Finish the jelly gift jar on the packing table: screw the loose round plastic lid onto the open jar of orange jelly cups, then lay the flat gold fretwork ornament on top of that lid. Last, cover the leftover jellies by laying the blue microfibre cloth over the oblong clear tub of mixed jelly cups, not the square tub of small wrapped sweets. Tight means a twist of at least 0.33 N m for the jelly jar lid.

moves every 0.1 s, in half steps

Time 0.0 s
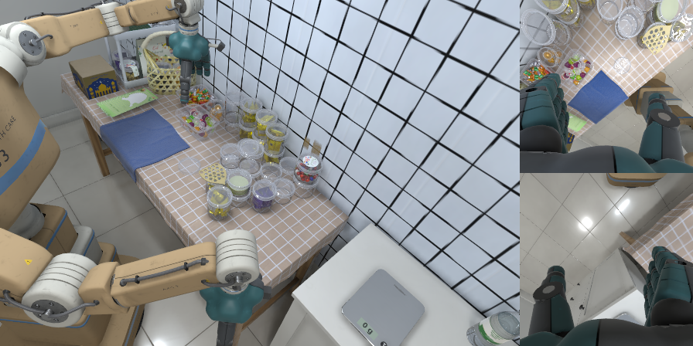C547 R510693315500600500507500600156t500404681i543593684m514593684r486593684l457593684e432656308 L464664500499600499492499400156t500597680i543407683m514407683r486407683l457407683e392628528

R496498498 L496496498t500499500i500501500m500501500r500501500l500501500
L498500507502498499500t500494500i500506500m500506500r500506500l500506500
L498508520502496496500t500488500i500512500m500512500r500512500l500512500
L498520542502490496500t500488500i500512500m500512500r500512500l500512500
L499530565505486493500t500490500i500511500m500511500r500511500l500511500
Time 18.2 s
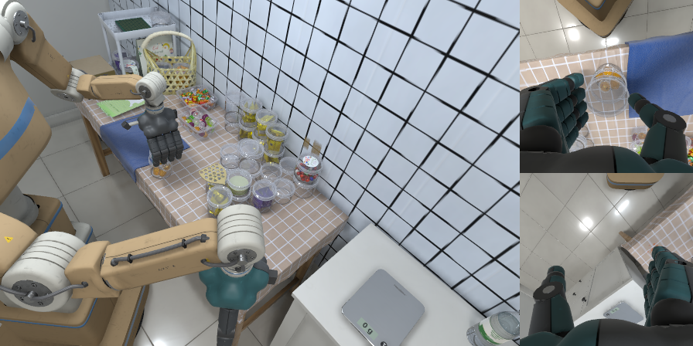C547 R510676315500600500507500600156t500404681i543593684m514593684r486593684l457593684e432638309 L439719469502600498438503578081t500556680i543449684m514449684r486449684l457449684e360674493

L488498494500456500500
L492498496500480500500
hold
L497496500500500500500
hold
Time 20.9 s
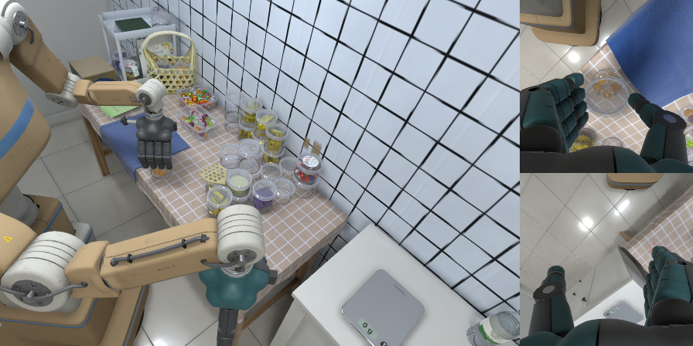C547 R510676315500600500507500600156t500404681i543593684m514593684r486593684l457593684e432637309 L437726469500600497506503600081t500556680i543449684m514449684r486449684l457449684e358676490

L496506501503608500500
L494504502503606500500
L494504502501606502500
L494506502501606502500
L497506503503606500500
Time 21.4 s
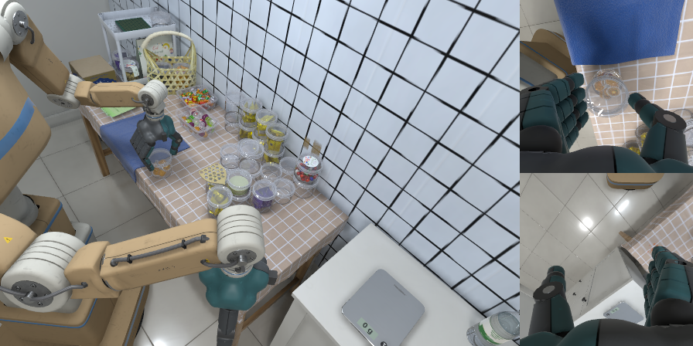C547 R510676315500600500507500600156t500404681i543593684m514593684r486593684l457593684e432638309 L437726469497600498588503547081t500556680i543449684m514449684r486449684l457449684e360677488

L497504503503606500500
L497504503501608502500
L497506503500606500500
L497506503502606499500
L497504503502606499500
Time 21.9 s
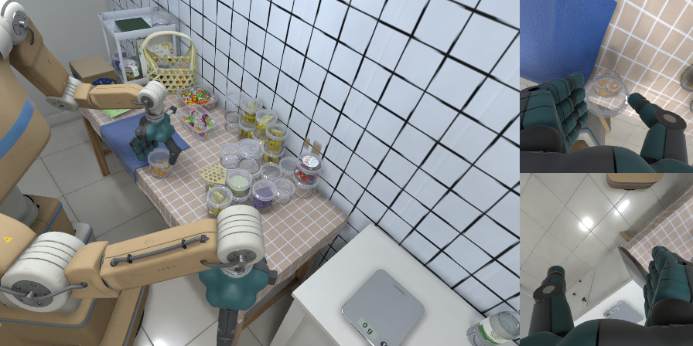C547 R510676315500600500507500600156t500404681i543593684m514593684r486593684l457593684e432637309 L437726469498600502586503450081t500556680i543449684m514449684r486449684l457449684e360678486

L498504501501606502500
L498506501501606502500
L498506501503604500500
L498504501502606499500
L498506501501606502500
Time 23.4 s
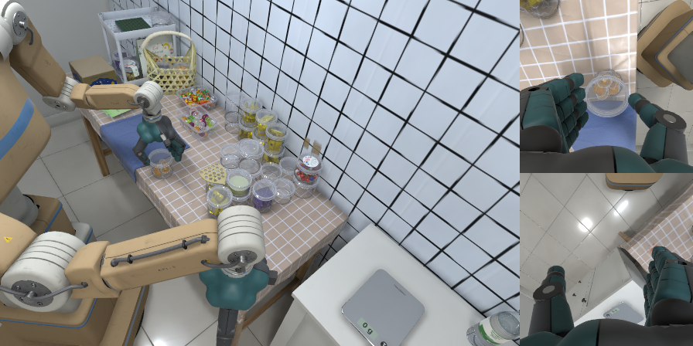C547 R510676316498600502508498600156t500404681i543593684m514593684r486593684l457593684e432637309 L437726469503600502419503442081t500556680i543449684m514449684r486449684l457449684e357678486

R484512549528520519500t500511500i500488500m500488500r500488500l500488500 L503472500499496498500
R476520566539528525500t500511500i500489500m500489500r500489500l500489500 L508450491496492498500
R475522574544532529500t500510499i500489500m500489500r500489500l500489500 L519434479492484496500
R474524575545532530500t500509499i500496500m500496500r500496500l500496500 L528428467485474494500
R472524577548532531500t500502499i500497499m500497499r500497499l500497499 L539428456481464495500
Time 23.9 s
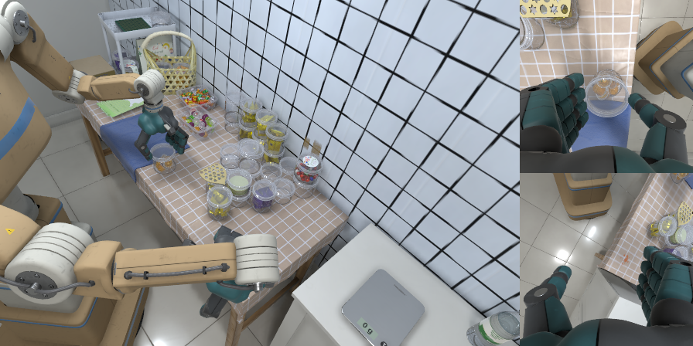C547 R505681332481593533533474591134t500418681i543578684m514578684r486578684l457578684e435632310 L441715467505600497425502434081t500556680i543449684m514449684r486449684l457449684e364674493

R471526578547532529500t500503499i500497499m500497499r500497499l500497499 L546432449479458499500
R469526576545534530500t500502500i500499500m500499500r500499500l500499500 L554436443476452502500
R469528579546534532500t500511502i500496501m500496501r500496501l500496501 L557442441476450502500
R469528579547534529500t500502500i500498500m500498500r500498500l500498500 L556446442476452502500
R465528580547534529500t500508501i500495500m500495500r500495500l500495500 L557446441476450502500
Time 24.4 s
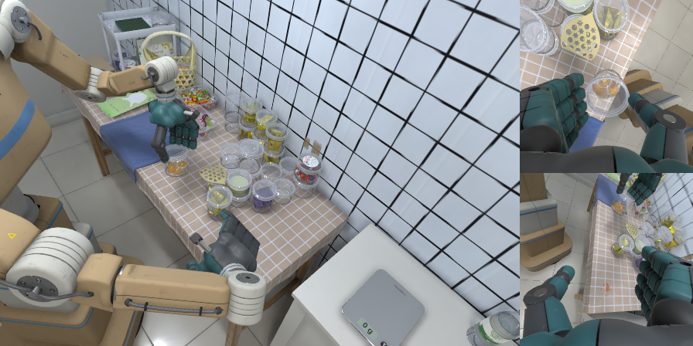C547 R498689357475559577570456556122t500425681i543573684m514573684r486573684l457573684e431639311 L457698451511597479464484408080t500556680i543449684m514449684r486449684l457449684e382671492

R465528580548534531500t500497499i500501500m500501500r500501500l500501500 L559452439475450505500
R465526580548534531500i500502500m500502500r500502500l500502500 L559460439475450507500
R465528580545534530500 L560466438475450510500
R464528583544532529500 L560468438476450512500
R469524582540528527500 L559470439476452512500
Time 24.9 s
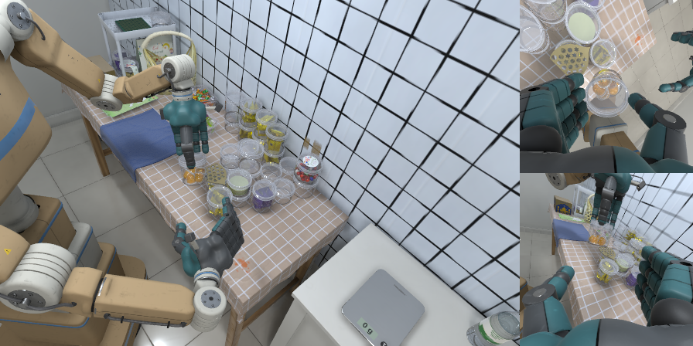C547 R491697380492516598593466513124t500423681i543574684m514574684r486574684l457574684e416660316 L474688434516592464513462409080t500556680i543449684m514449684r486449684l457449684e398671482

R475518577532522520500 L553474444478458510500
R483508571519514510500 L538480458485468507500
R490500564508506504500 L523486474490480503500
R496496562 L510490487496490501500
R495496561
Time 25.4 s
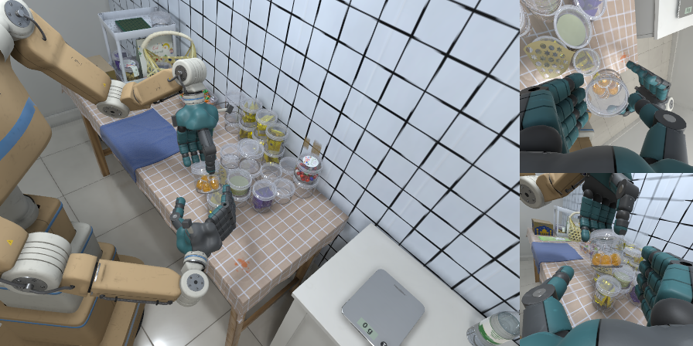C547 R488700399502500600597475498125t500423681i543574684m514574684r486574684l457574684e411666327 L484684424520588457538453421080t500556680i543449684m514449684r486449684l457449684e405670474

R497496559
R496494555
R496494539 L496496498499500498500
R496494524
R496496511500502500500
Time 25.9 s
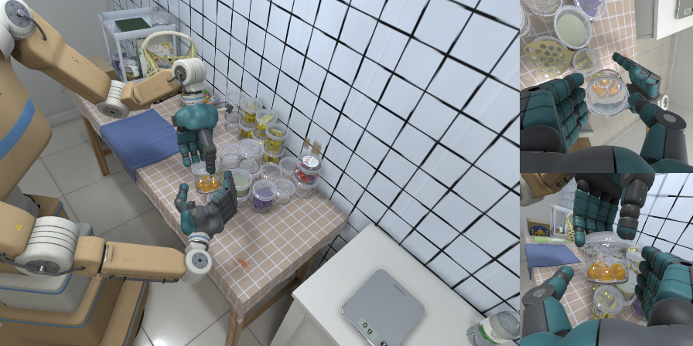C547 R488700412502500600597475498125t500423681i543574684m514574684r486574684l457574684e413663334 L484684424520588457538452421080t500556680i543449684m514449684r486449684l457449684e405671474

hold
R493494498
hold
hold
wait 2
Rt500505500i500495500m500495500r500495500l500495500
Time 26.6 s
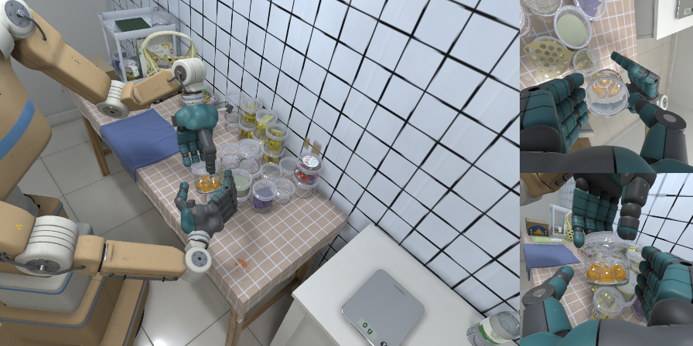C547 R489700413502500600597475498125t500423681i543574684m514574684r486574684l457574684e412664334 L484684424520588457538452421080t500556680i543449684m514449684r486449684l457449684e405671474

Rt500511500i500490500m500490500r500490500l500490500
Rt500511500i500489500m500489500r500489500l500489500
Rt500511500i500489500m500489500r500489500l500489500
Rt500511500i500489500m500489500r500489500l500489500
Rt500511500i500489500m500489500r500489500l500489500
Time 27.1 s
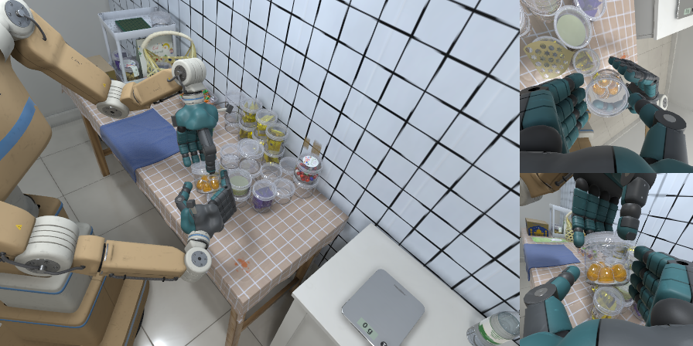C547 R489700413502500600597475498096t500436681i543558684m514558684r486558684l457558684e412664334 L484684424520588457538452421080t500556680i543449684m514449684r486449684l457449684e405671474

Rt500511500i500489500m500489500r500489500l500489500
Rt500511500i500488500m500488500r500488500l500488500
Rt500512500i500488500m500488500r500488500l500488500
Rt500499500i500488500m500502500r500501500l500488500
Rt500509499i500498499m500498499r500498499l500498499
Rt500520498i500494499m500495499r500495499l500494499
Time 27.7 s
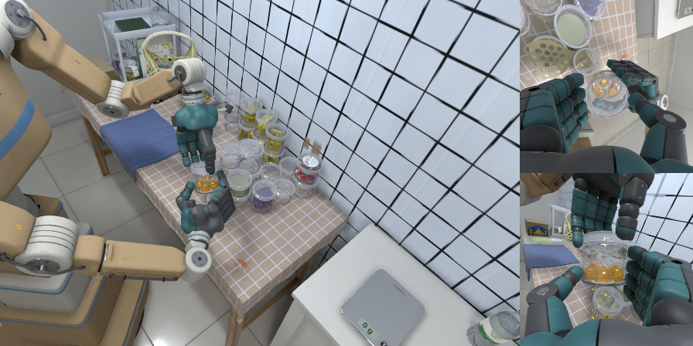C547 R489700413503500600597475497081t500442681i543549684m514549684r486549684l457549684e412664334 L484684424520588457538452421080t500556680i543449684m514449684r486449684l457449684e405671474

Rt500529495i500490498m500491498r500491498l500490498
Rt500526496
Rt500526496i500488498m500488498r500488498l500488498
Ri500488499l500488499
L499496498502502499500
L499496498503510495500
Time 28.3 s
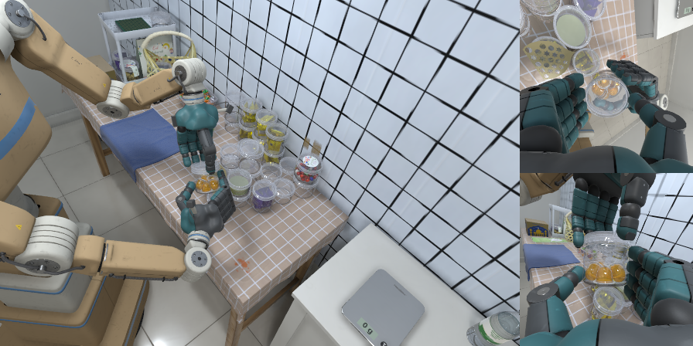C547 R489700413503500600597475497078t500446680i543550683m514550683r486550683l457550683e412664334 L484684424520588457537452420080t500556680i543449684m514449684r486449684l457449684e405670474

L499496498504520489500
L497496500507524487500
L497494500507524487500
L497494497507524487500
L499496498507524487500
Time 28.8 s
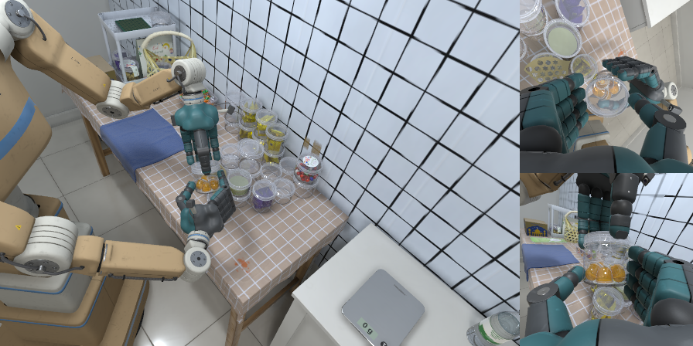C547 R489700413503499600597475497078t500446680i543550683m514550683r486550683l457550683e412664334 L484684424521588457513454412080t500556680i543449684m514449684r486449684l457449684e405671474

L499496498507524487500
L497496500507524487500
L497494500505516491500
hold
hold
hold
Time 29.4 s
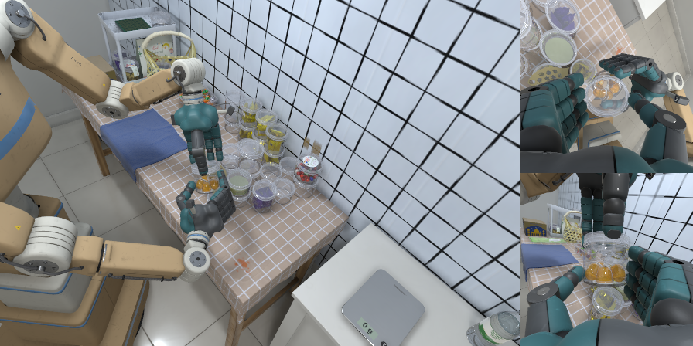C547 R489700413504499600597474496078t500445680i543550683m514550683r486550683l457550683e411665334 L484684424521588457500456410080t500556680i543449684m514449684r486449684l457449684e404671474

L499496498503508495500
L499496498504514492500
L497496500505518491500
L497494500505516491500
L499494498503510495500
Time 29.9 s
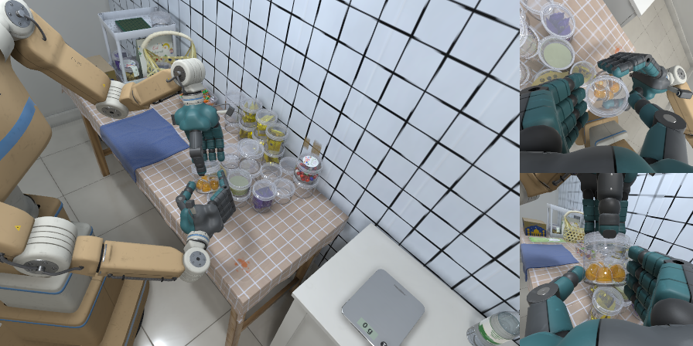C547 R489700413504499600597474496078t500445680i543550683m514550683r486550683l457550683e411665334 L484684424521588457490458410080t500556680i543449684m514449684r486449684l457449684e404671474

hold
hold
hold
Rt500513499i500494500m500494500r500494500l500494500
Rt500499500i500499500m500499500r500499500l500499500
Ri500501500m500501500r500501500l500501500
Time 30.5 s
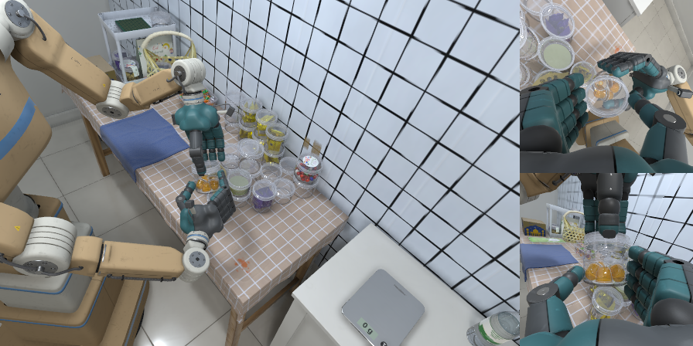C547 R489700413505499600597474495080t500444680i543550684m514550684r486550684l457550684e411665334 L484684424521588457489458410080t500556680i543449684m514449684r486449684l457449684e404671474

Rt500499500i500502500m500502500r500502500l500502500
Rt500499500i500502500m500502500r500502500l500502500 L497496497502504496500
Rt500498500i500503500m500503500r500503500l500503500
Rt500492500i500508500m500509500r500509500l500508500 L496496498
Rt500486500i500513500m500517500r500517500l500513500
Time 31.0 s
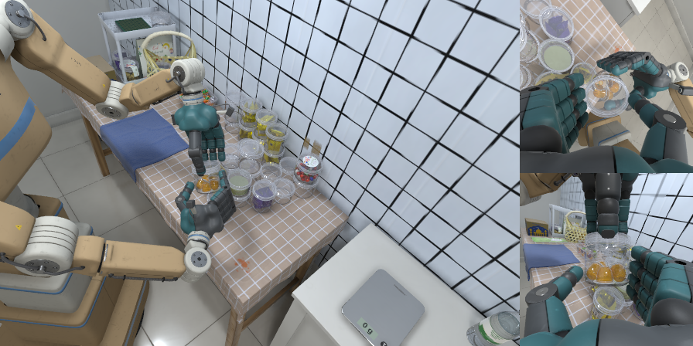C547 R489700413503500600597475497087t500441680i543555684m514555684r486555684l457555684e412664334 L484684424522588457486459410080t500556680i543449684m514449684r486449684l457449684e404671474

Rt500483500i500517500m500519500r500519500l500517500
Rt500488500i500512500m500512500r500512500l500512500
hold
hold
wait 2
R492494491 L496492501
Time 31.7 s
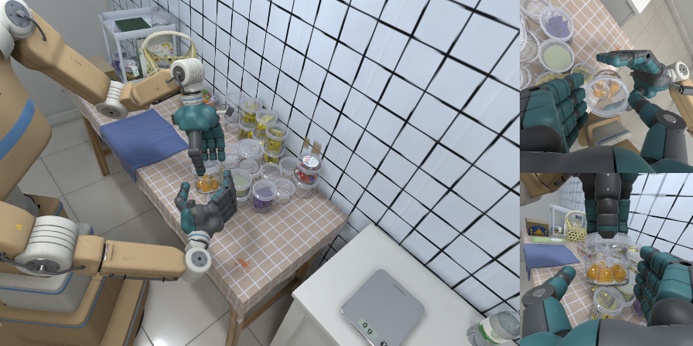C547 R489700413502500600597475498118t500426680i543571684m514571684r486571684l457571684e412664334 L484684424522588457486459410080t500556680i543449684m514449684r486449684l457449684e404671474

R492494478 L495484504
R493494457 L490478516501500502500
R493492431 L487476534503498503500
R493492413 L481484556507494505500
R493486403 L476498579512492508500
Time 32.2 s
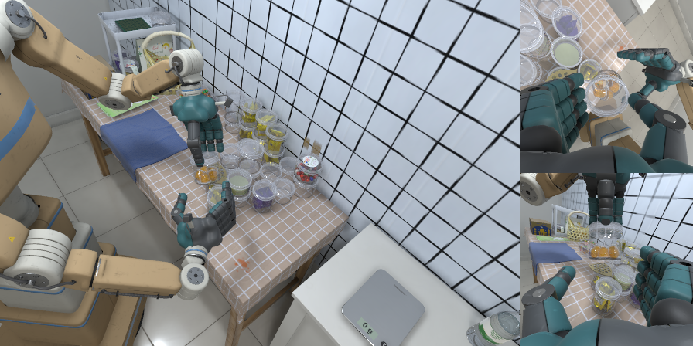C547 R488700399503500600597475498119t500426680i543571684m514571684r486571684l457571684e409667326 L482680432521589460489462408080t500556680i543449684m514449684r486449684l457449684e404667483

R496480403 L476510591513492510500
R499478400 L475516600514490511500
R500476405 L475518600514488511500
R500476408 L474518598514488511500
R499478423 L476516597516490510500
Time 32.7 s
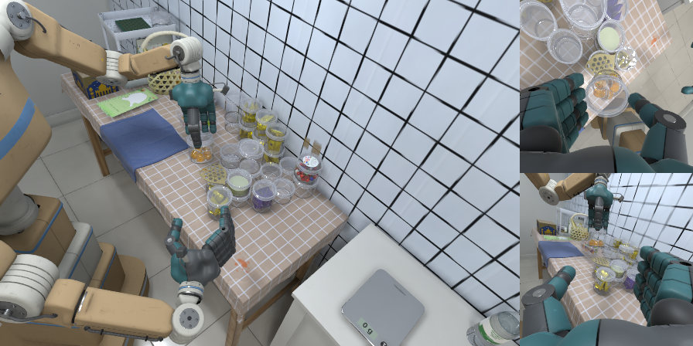C547 R489695373503500600597475497119t500426680i543571684m514571684r486571684l457571684e409666311 L475685459514595474502473404080t500556680i543449684m514449684r486449684l457449684e396657502

R498482447 L478516600516490510500
R497490474 L482514602515490506500
R495494491 L488510603515492503500
L490506606514492501500
L494506603513490500500
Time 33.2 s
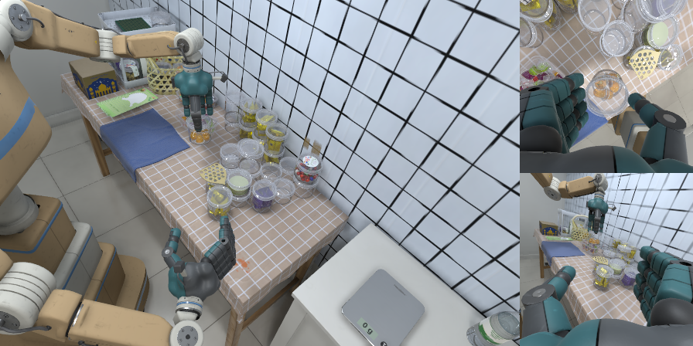C547 R489693365502500600597475498119t500426680i543571684m514571684r486571684l457571684e410664307 L472690485510599486510485402080t500556680i543449684m514449684r486449684l457449684e387645516

L492506602514490499500
L492506602516492500500
L494504603516492500500
L494506603514490499500
L494506603514490499500
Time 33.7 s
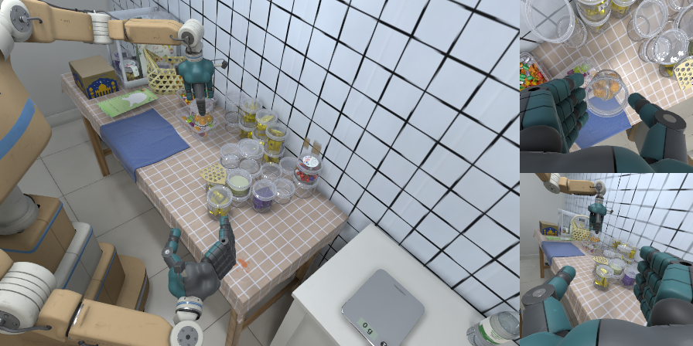C547 R489694365502500600597475498119t500426680i543571684m514571684r486571684l457571684e410664307 L471693517510599500519498402080t500556680i543449684m514449684r486449684l457449684e381635524

L494506603516492497500
L495506599514492499500
L500506595512492498500
L512508591509494498500
L521512583507498499500
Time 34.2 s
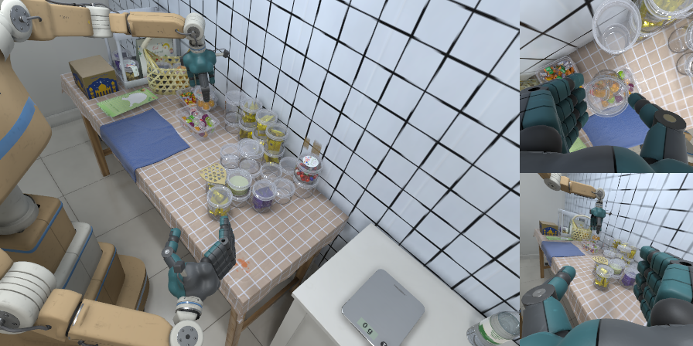C547 R489693365502500600597475498119t500426680i543571684m514571684r486571684l457571684e410664307 L471697545511599511526508404080t500556680i543449684m514449684r486449684l457449684e382632525

L528518570
L527528555
L523538541
L519550523
R496494498 L512558508
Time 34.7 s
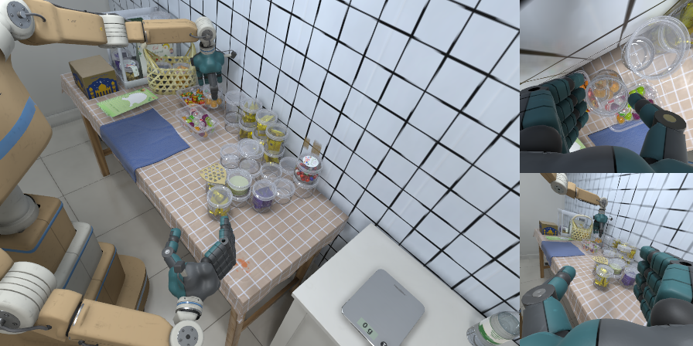C547 R489694365503500600597475498119t500426680i543571684m514571684r486571684l457571684e410664307 L479707560510599512526509404080t500556680i543449684m514449684r486449684l457449684e395636518

L506558501
L502554496
L501548494
L501540494
L499528493
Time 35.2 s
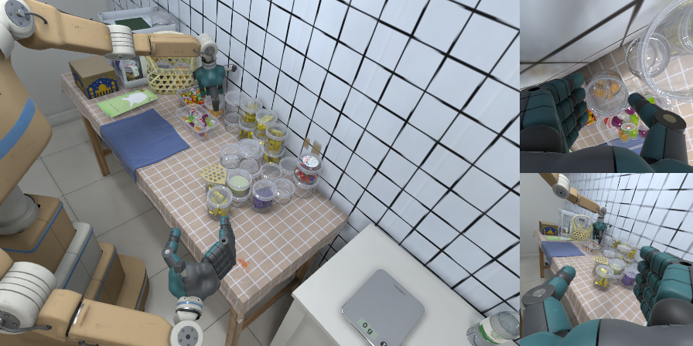C547 R489693365502500600597475498119t500426680i543571684m514571684r486571684l457571684e410664307 L480721561510599512526509404080t500556680i543449684m514449684r486449684l457449684e401641512

L498516494
L496506495
L497500497
hold
R496496498 L495496497
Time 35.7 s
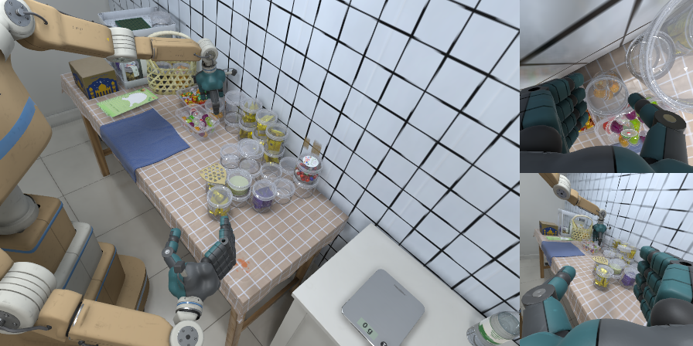C547 R489693365502500600597475498119t500426680i543571684m514571684r486571684l457571684e410664307 L480726561511599513526509404080t500556680i543449684m514449684r486449684l457449684e403642511

hold
hold
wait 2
R493492498
hold
R493494498
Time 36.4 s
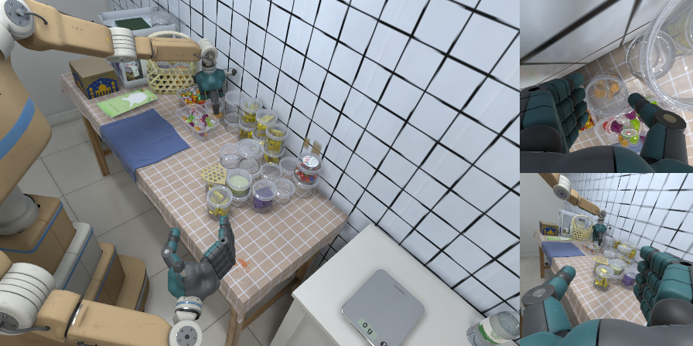C547 R489693365502500600597475498119t500426680i543571684m514571684r486571684l457571684e409665307 L480726561511599513526509404080t500556680i543449684m514449684r486449684l457449684e403642511

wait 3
Lt500487499i500506499m500506499r500506499l500506499
Lt500501500i500501500m500501500r500501500l500501500
Li500499500m500499500r500499500l500499500
Lt500501500i500498500m500498500r500498500l500498500
Lt500501500i500497500m500497500r500497500l500497500
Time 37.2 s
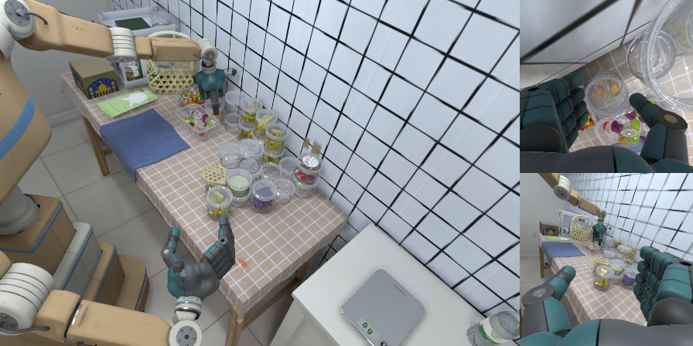C547 R489693365502500600597475498119t500426680i543571684m514571684r486571684l457571684e409665307 L480726561511599513526509404084t500558680i543448684m514448684r486448684l457448684e403642511

Lt500502500i500497500m500497500r500497500l500497500
Lt500508500i500492500m500490500r500491500l500492500
Lt500509500i500492500m500490500l500492500
Lt500506500m500493500
Lm500497500
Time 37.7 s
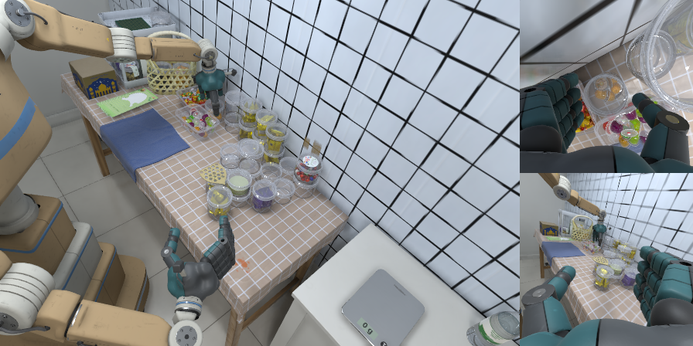C547 R489693365502500600597475498119t500426680i543571684m514571684r486571684l457571684e409665307 L480726561511599513526509404100t500565680i543439684m514439684r486439684l457439684e403642511

Lm500499500
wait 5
L496494495
hold
hold
L495494497
hold
L495492497t500502500i500497500m500497500r500497500l500497500
L495482497t500504500i500495500m500495500r500495500l500495500
L493470495
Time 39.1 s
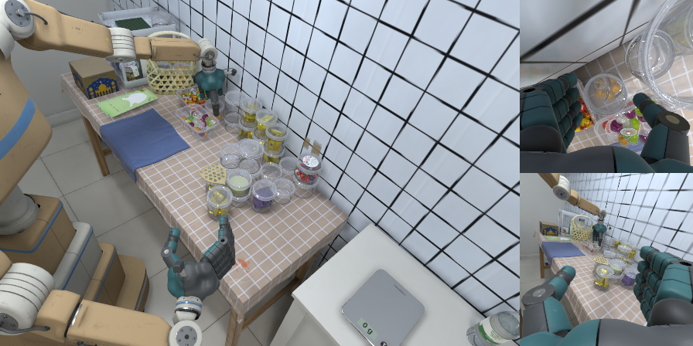C547 R489693365502500600597475498119t500426680i543571684m514571684r486571684l457571684e409665307 L480725561511599513526510404104t500566680i543436684m514436684r486436684l457436684e402642512

L486452489
L475438482500498500500t500502500
L461430467
L451434449497496500500
L457448432494484499500
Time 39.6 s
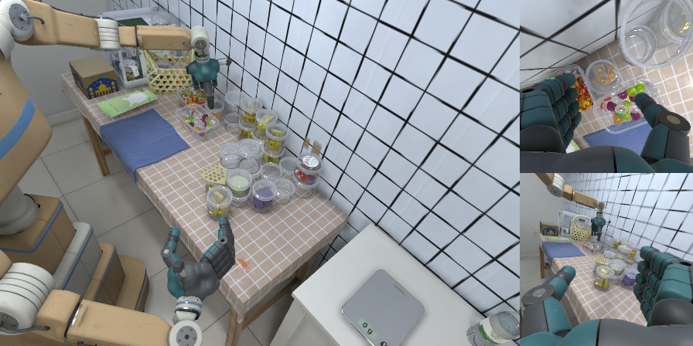C547 R489693365502500600597475498119t500426680i543571684m514571684r486571684l457571684e409665307 L473710554511598514528510405109t500569680i543434684m514434684r486434684l457434684e385639521

L472462417490468500500
L489478404486454501500
L502490395486444501500
L507494391486440501500
L506494390483440501500
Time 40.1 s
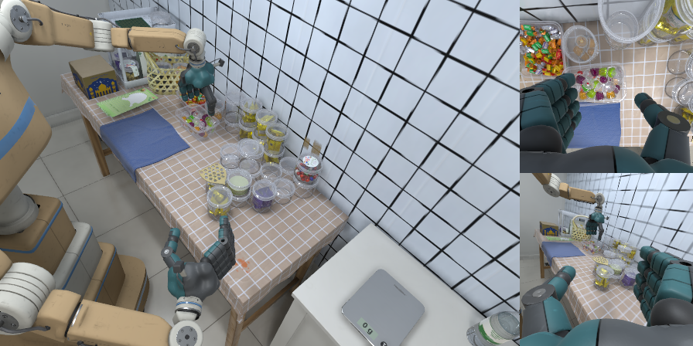C547 R489693365502500600597475498119t500426680i543571684m514571684r486571684l457571684e409665307 L470705531507599510562503421109t500569680i543434684m514434684r486434684l457434684e383642520

L506494390484438500500
L506496390486436501500
L509500390487436500500
L511504390490436500500
L513506392493434501500
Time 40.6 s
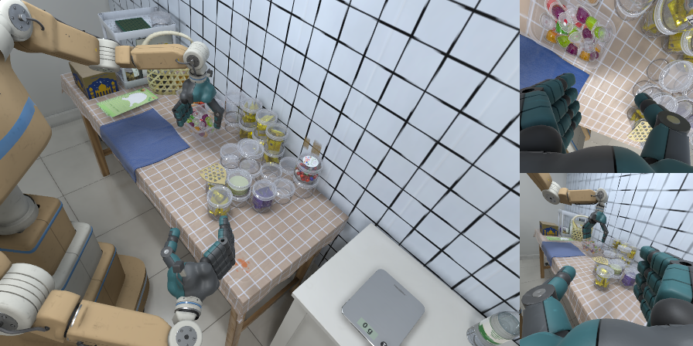C547 R489693365502500600597475498119t500426680i543571684m514571684r486571684l457571684e409665307 L472705501504600501596496471109t500569680i543434684m514434684r486434684l457434684e389654509

L514506391493432501500
L513506392494434499500
L515508395496438501500
L524508396496444501500
L530508401497454503500
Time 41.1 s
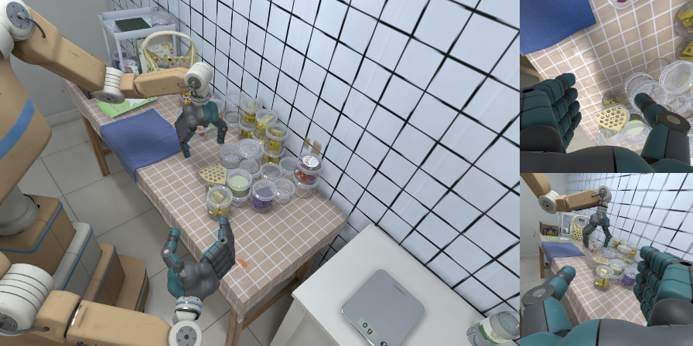C547 R489693365502500600597475498119t500426680i543571684m514571684r486571684l457571684e409665307 L477708472504600499594497533109t500569680i543434684m514434684r486434684l457434684e399668486

L535506407498466504500
L540506416498474504500
L529504438500482503500
L517500461500490500500
L506498482
